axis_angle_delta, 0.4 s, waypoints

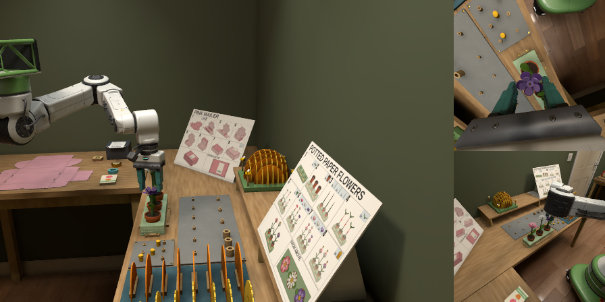R 534 -346 938, 0 0 -100, -12 99 0, 51. Base. Camera -579 -1016 1445, 90 32 -29, 33 -94 -1

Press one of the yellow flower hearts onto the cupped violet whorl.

position: -0.5 -0.2 2.3; gripper: 2.7
base: 0.0 0.0 0.0
